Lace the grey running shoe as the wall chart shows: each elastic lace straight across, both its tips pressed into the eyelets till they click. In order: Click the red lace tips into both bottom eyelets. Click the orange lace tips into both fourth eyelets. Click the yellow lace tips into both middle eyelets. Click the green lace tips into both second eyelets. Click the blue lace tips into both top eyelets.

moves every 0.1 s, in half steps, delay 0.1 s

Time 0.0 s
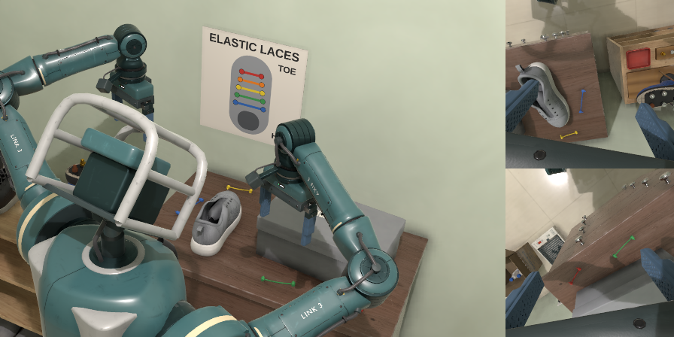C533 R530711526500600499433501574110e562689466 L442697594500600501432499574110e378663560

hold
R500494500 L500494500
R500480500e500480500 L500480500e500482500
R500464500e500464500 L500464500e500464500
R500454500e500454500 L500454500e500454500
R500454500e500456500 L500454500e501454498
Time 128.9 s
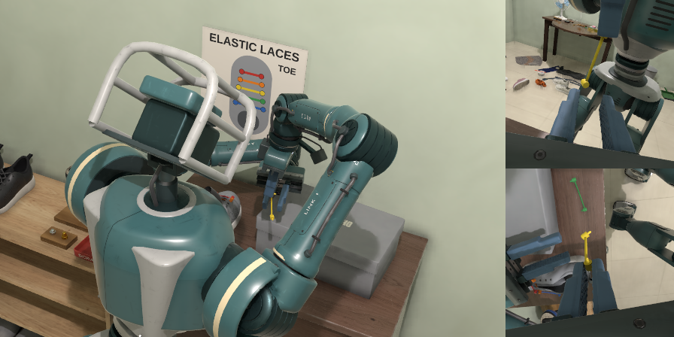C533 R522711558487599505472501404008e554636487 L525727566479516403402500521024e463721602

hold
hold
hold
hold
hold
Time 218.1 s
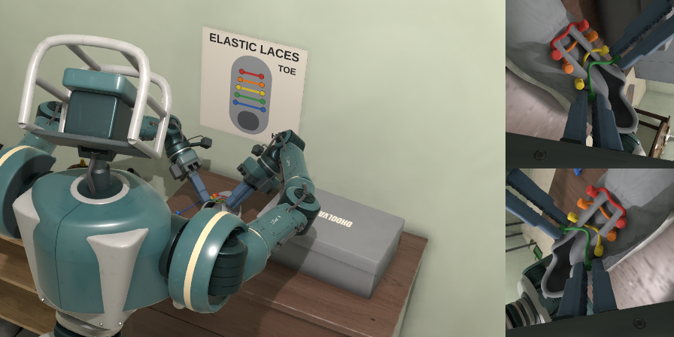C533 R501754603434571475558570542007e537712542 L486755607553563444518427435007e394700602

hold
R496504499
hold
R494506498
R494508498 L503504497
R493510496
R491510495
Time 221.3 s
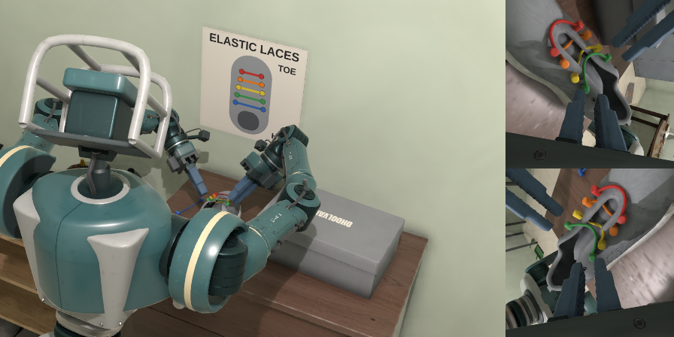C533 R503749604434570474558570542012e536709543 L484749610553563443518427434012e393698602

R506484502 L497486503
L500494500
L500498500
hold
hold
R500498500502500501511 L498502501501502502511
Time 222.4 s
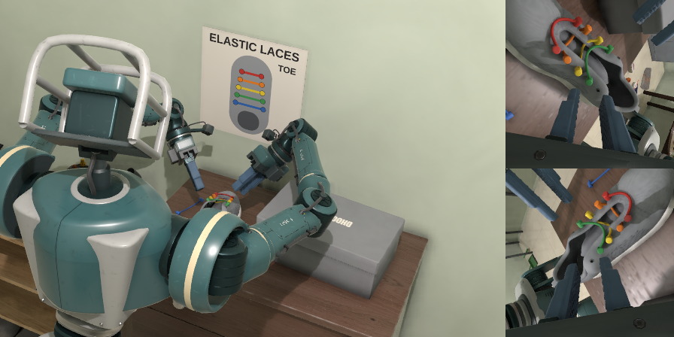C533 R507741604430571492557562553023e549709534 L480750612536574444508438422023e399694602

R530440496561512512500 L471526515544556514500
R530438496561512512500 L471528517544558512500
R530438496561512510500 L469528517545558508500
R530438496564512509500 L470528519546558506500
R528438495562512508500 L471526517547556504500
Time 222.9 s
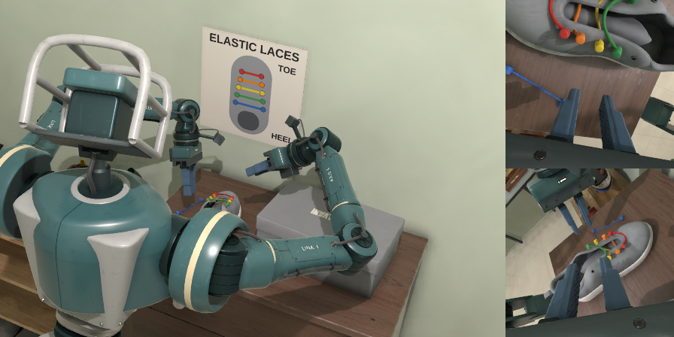C533 R515725602426555537560531574023e565715510 L473757616505595469467472410023e404687601

R528442495558512507500e525518428 L473524516543554501500
R524452496550510505500 L478520513536546497500
R518462496539508502500 L483516510528536497500
R511476499524506502500 L490510508519522499500
R506488500514502502500 L493508504510510501500
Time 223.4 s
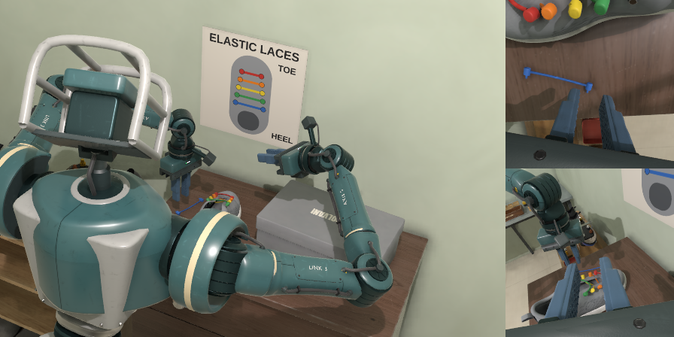C533 R520714601428532562566502575023e569719497 L468762619499600498435498424023e399682600

R504496501 L498502501502504499500
L500500500
L501500498500500500500
hold
hold
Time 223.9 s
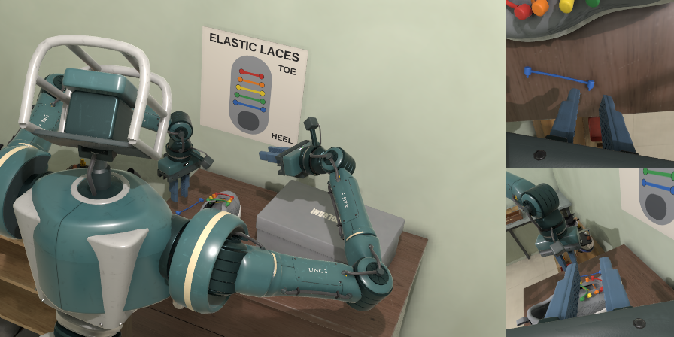C533 R520713601428531562566500575023e569720496 L467763619500600500433500425023e399682600

L500502500500500500497
L500508500
L498518501
L495530503
L495538503
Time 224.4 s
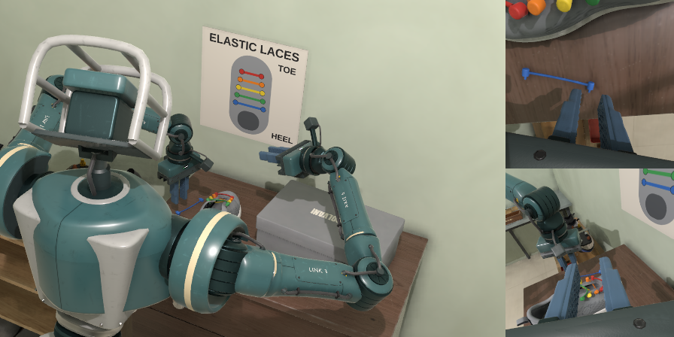C533 R521713601428531562566500575023e569720496 L467766619500600500433500425020e399684601

L496542501500498500500e508516502
L496536501500498500503
L498528499
L498520499
L500514500500500500497
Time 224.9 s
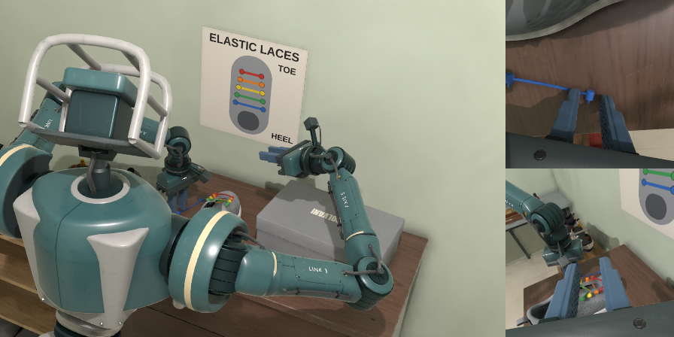C533 R520713601428531562566500575023e569719496 L466775619500600500434499425023e400688601

hold
L500504500500500500497
L500502500500500500497
L500502500500500500497
L500502500500500500497
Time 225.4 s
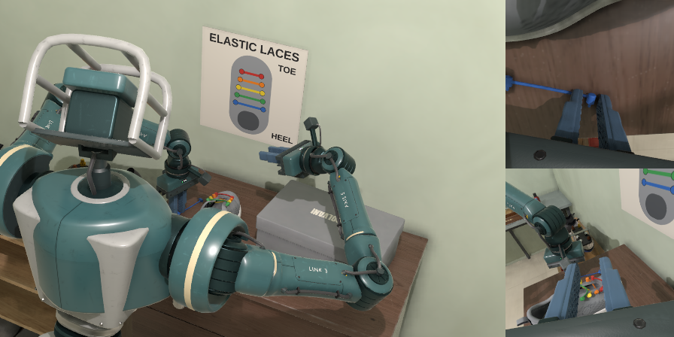C533 R520713601428531562566500575023e569719496 L466776620500600500434500425016e401688601

L500502500500500500497
L498502499500500500497
L498500499499500502497
L498500499499500502497
hold
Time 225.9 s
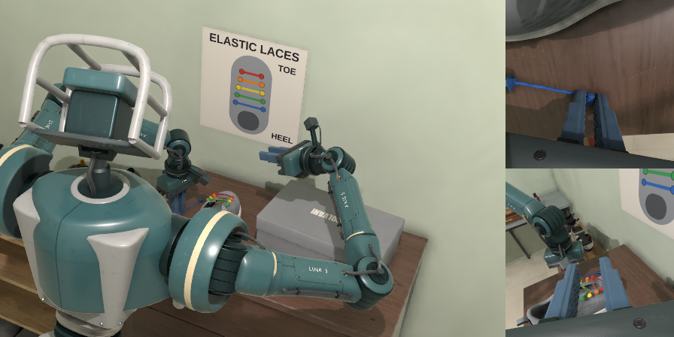C533 R520713601428531562566500575023e569719496 L466776620499600500434499425009e401688601

L500502500500500500497
hold
hold
hold
hold
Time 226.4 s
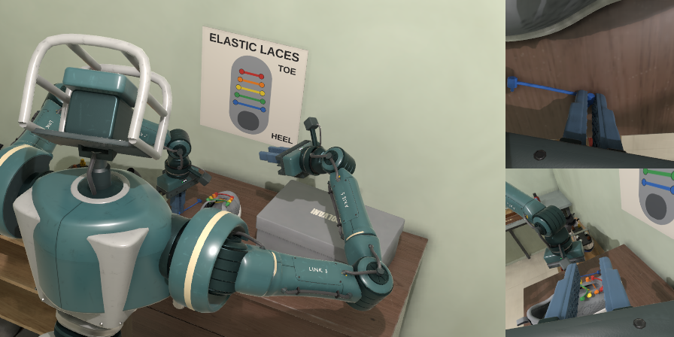C533 R520713601428531562566500575023e569719496 L466776620499600500434500425008e401688601

L500500500
L500498500
L503492503
L505486505
L508478508
L511472511
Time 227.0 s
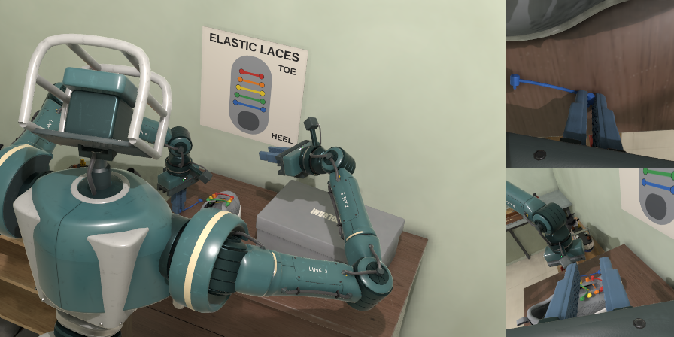C533 R520713601428531562566500575023e569719496 L467773621499600500434499425008e401687601

L514464516
R498500501 L518458519
L519458522
R497502503 L521458524
R495502505 L524462527
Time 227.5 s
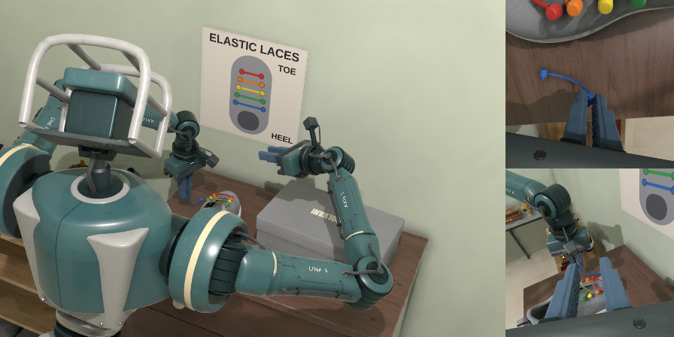C533 R520713602428531562566500575023e569719497 L471763626499600500434499425008e405684600

R494502507 L525466529
R492502506 L525472529
R492502506 L524474527
R490502508 L522474525
R490502508 L519470524
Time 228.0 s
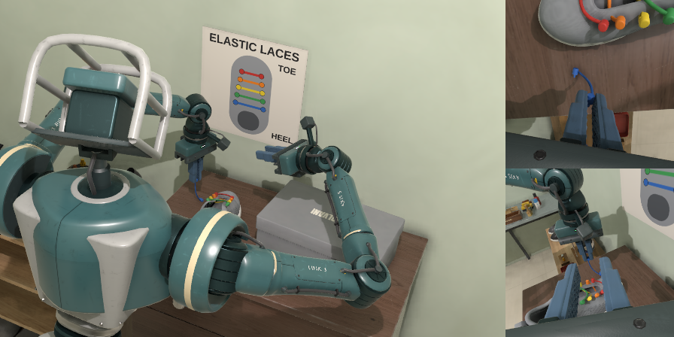C533 R518714603428531562566500575023e568720499 L478754633499600500434499425008e413684599

R487504511 L514462518499496498500
R482506514 L509454515499492498500
R472508521 L501442511499488498500
R464512528 L498434508499484496500
R453516537 L494426507497480495500
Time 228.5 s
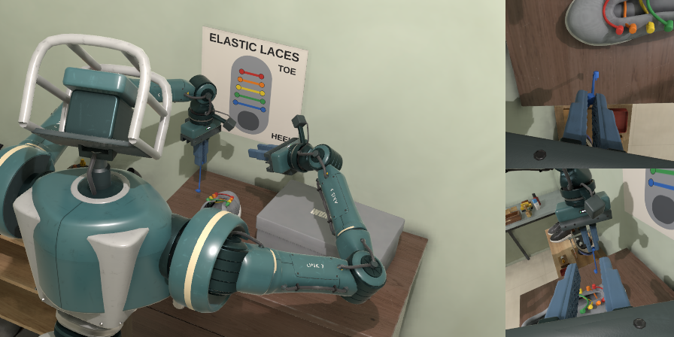C533 R512716608428531562565501576023e566721504 L480741637502600498441500420008e415680597

R445518545 L490422506495476495500
R435520551 L488418505496474493500e485460494
R432522554 L489418503496474493500e486456490
R432522554 L489420501497476495500e490462491
R435520551 L491424502497476495500e490470491
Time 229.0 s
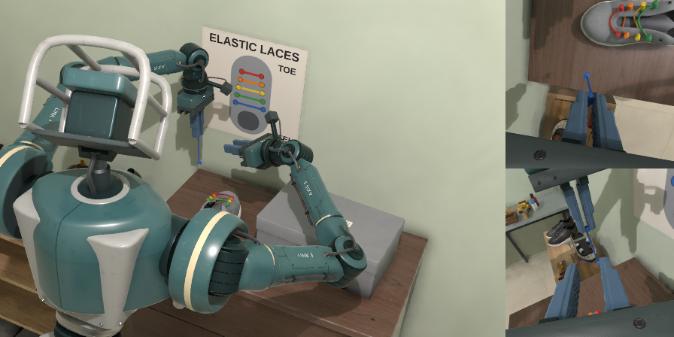C533 R495721621428531562565501576023e557723518 L477720638508600496460500408008e412670595

R442518547 L491432502497480495500e492476492
R450516540 L491442502497482495500e492476490
R463510531 L493456502499486496500
R473508522 L496468501499490498500
R484506512 L498482499
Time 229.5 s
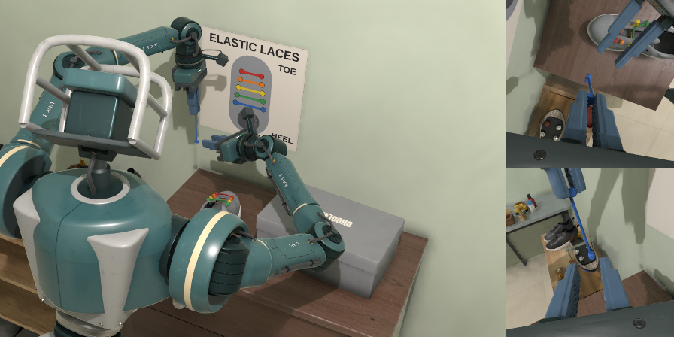C533 R483725631428531562565500576023e549723528 L475706638513599496474499403008e410664594

R494504507 L500490500500498500500
R498500501
hold
hold
hold
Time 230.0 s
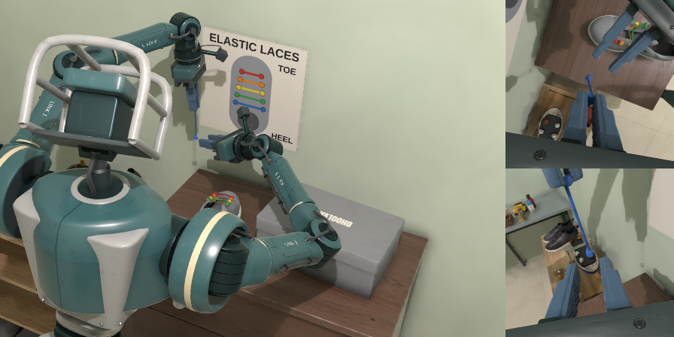C533 R482725632428531562566500575023e548724529 L475705638513599496475499403008e410664593

hold
hold
hold
hold
hold
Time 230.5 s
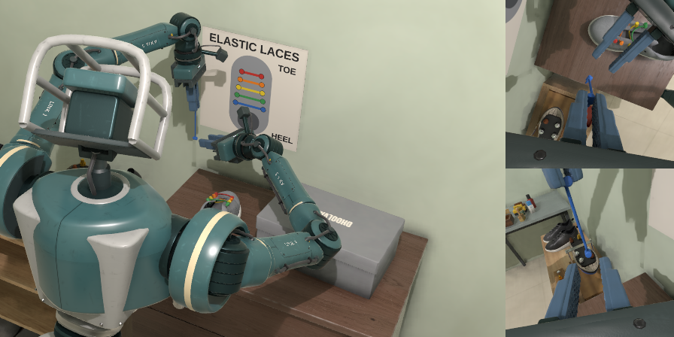C533 R482725632428531562566500575023e548724529 L475705638513599496475499403008e410664593

hold
hold
R498502501500500500496
R497502503500498500500
R492504508500494500500
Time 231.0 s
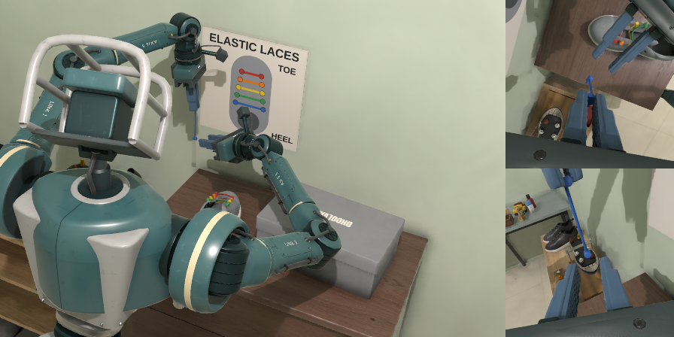C533 R482725632428531562565500576019e547724530 L475705638513599496475499403008e410664593

R486506513500492500500
R479510515499490502500
R479510515500488500500
R482508514500492500500
R484506512500496500503
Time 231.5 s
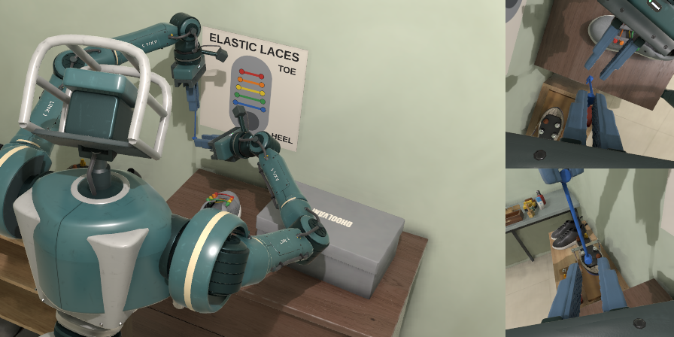C533 R477727636423530556559501581019e541724535 L475705638513599496475499403008e410664593

R488506507
R492504506
R497502505500500500497
hold
hold
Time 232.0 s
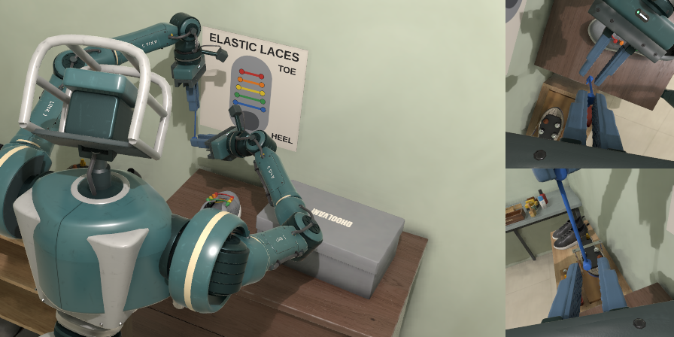C533 R475728637422530555558501582019e539724536 L475705638513599496475499403008e410664593

R500500500500500500497
R500500500
R500500500500500500497
hold
R500500500500500500497
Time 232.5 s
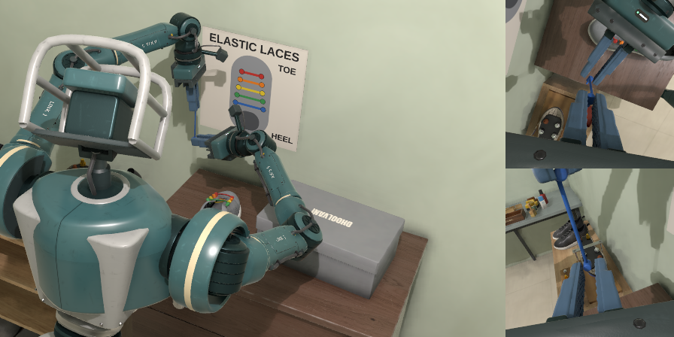C533 R475728637422530555558501582013e539724536 L475705638513599496475499403008e410664593

hold
R500500500500500500497
hold
hold
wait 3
R503500497498500499500 L498500499499500496500
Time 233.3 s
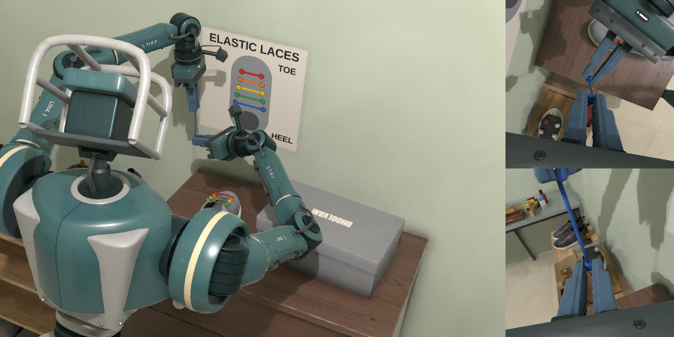C533 R475728637422530555558501582008e539724536 L475705638513599496475499403008e410664593

R508500494497500497500 L494502500498498491500
R520498489494502492500 L487506503495496480500
R532494482491502487500 L481512501492494467500
R546486475488502482500 L475524502490490454500
R549476470485502477500 L474536497488488443500
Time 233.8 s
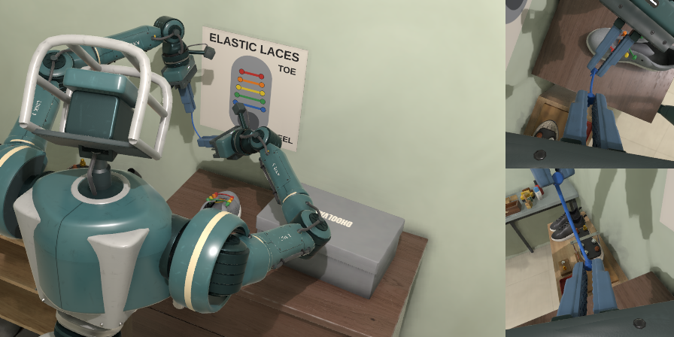C533 R482727633426540554559501581008e545719534 L471708639535593492479500402008e393668597

R543464470481502476500 L481550493488488437500
R532456473479502476500 L493558488488486435500
R515452481480502474500 L511564482491486433500
R502452486482504475500 L527562476493486432500
R487460493481504476500 L541552471495488434500
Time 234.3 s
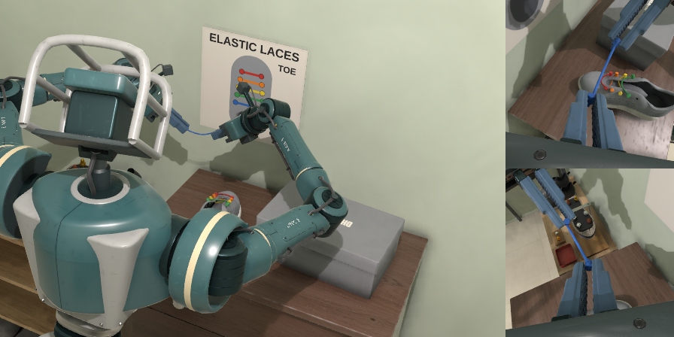C533 R489716627439564547561501579008e549702535 L471722635582557493491500400008e364691596

R480470497481504478500 L548542469496488437500
R475482500484502481500 L546530473497488448500
R477492500488502484500 L539518479499490458500
R485496500492500490500 L526508486501494473500
R494500500497500495500 L515506491500498485504
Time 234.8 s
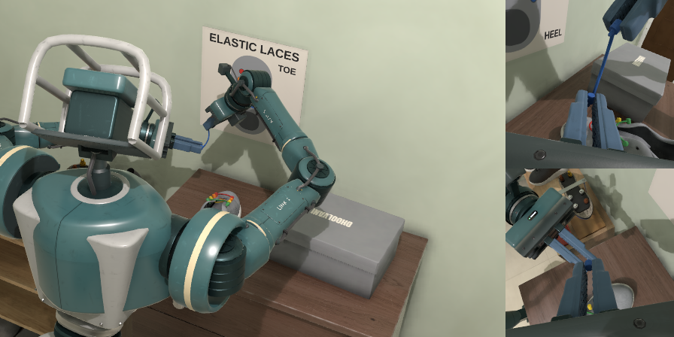C533 R483711627451578539563501578008e541691542 L481729629598518500500500400008e362714592

hold
R498500499500500500500 L502500499
hold
L500500500500500500512
hold
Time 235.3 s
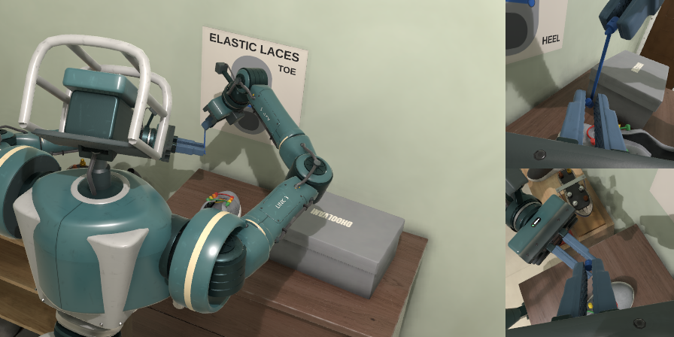C533 R483711627452579538563501577008e541691542 L482729628599516500500500400020e362716592

hold
hold
L498502499
L496502499
L492502498
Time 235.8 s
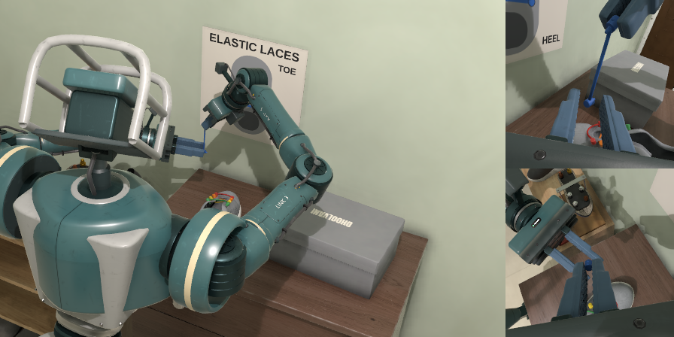C533 R483711627452579538563501577008e541691542 L481730628599516500501500400024e362716592

L488502499
L484504500
L483504502500506500500
L484504504500512500500e500498500
L488502507500524500500
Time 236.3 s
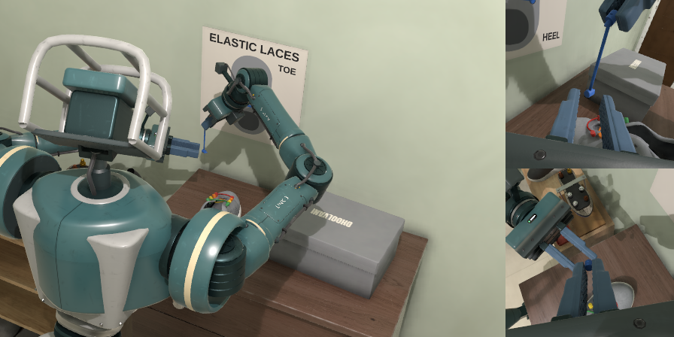C533 R483711627452579538563501577008e541691542 L478731628599516496496500400024e360716591

L490498508500534500500
L494498507500536500500
L498498506500534500500
L499498504500524500500
L499498504500514500500
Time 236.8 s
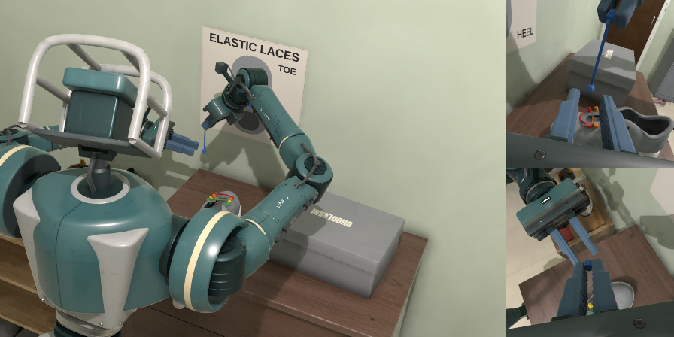C533 R483711627452579538563501577008e541691542 L476730630594516469469500405024e371717595

hold
hold
hold
hold
hold
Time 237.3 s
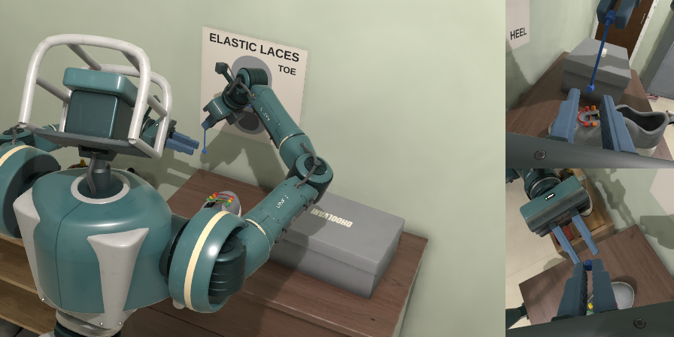C533 R483711627452579538563501577008e541691542 L476730630593516467466500406024e372716595

hold
hold
hold
hold
hold
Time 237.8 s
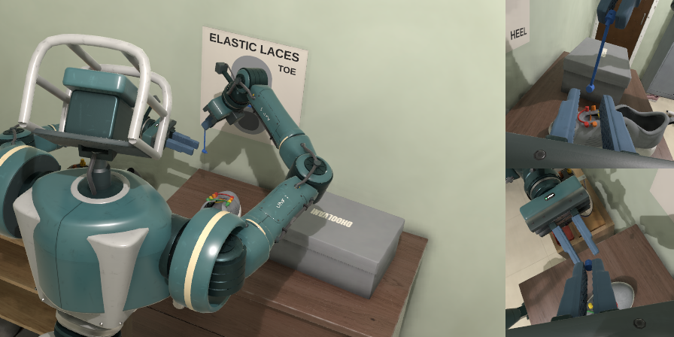C533 R483711627452579538563501577008e541691542 L476730630593516467466500406024e372716595

L500500500500502500496
L502500499500506500500
L507500498500516500500
L513502499500524500500
L516502500500528500500
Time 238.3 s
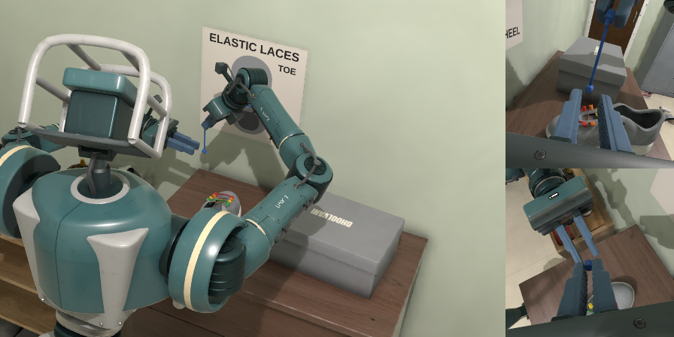C533 R483711627452579538563501577008e541691542 L477730630589515457457500410020e379716597

L517504498500528500500
L516502494502522501503
L515504491500514500500
L510502492500508500497
L508502494
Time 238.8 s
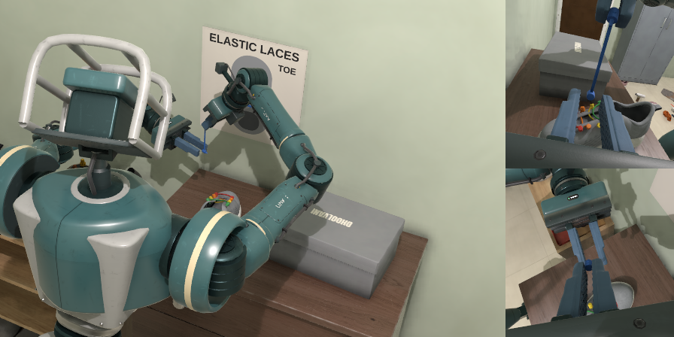C533 R483711627452579538563501577008e541691542 L481731629581515443442500419020e394715599

L505502495
L503502497
hold
hold
L500500500500500500497
hold
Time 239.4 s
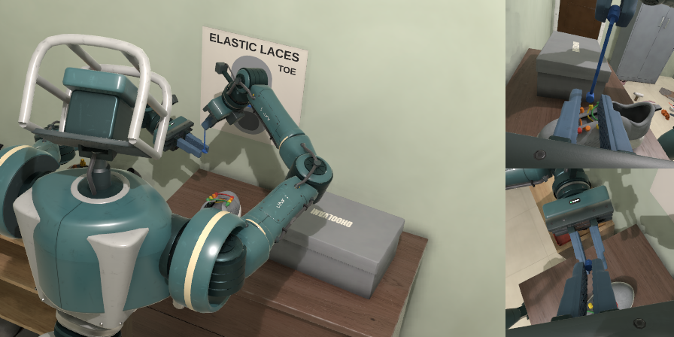C533 R483711627452579538563501577008e541691542 L482731628580516443442500419018e394715599

L500500500500500500497
L500500500500500500497
L500500500500500500497
L500500500500500500497
L500500500500500500497
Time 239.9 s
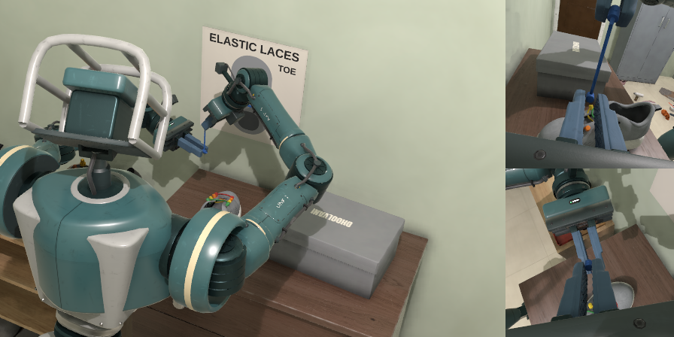C533 R483711627452579538563501577008e541691542 L482731628580516443442500419011e394715599

hold
L500500500500500500497
hold
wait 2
R502502499498500501500 L501502498499498502500
R504508493495500503500 L501504496496496507500
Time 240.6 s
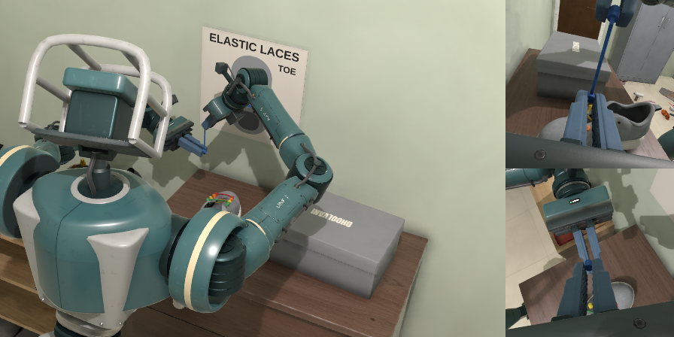C533 R483711627451579538563501577008e541691542 L482731628580516443442500419007e393715599

R510518484488498505500 L499508487492494516500
R519530474481496507500 L497512479487490526500
R528542464475496510500 L498518470480486536500
R533552455468496512500 L497522464474482545500
R534558449463496515500 L498524460471480548500
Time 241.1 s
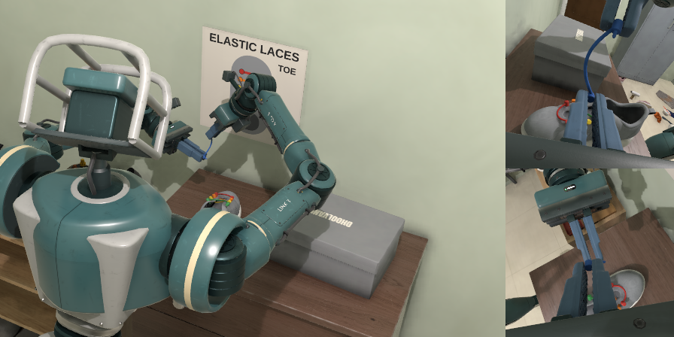C533 R488718620446580525561518577008e544696540 L482735623580527447452478415007e383713599

R535560447463494515500 L497524458467480547500e467468501
R535560447463494513500 L497526458461480546500e479470503
R537560448462494511500 L497526458458480543500e489476503
R537558448460494510500 L498526460457480538500
R532554451463494509500 L498524462458482534500
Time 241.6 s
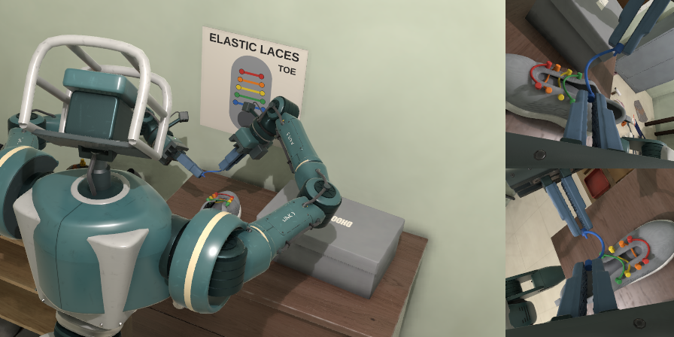C533 R497734607435576495553550568008e546705537 L481741612575542449485436424007e377706599

R527546460469496506500 L497520466463484530500
R521536468476496504500 L497516474472488521500
R513524481485498502500 L498510483482492514500
R506514491491498502500 L500506492490496508500
R503504497 L501500498
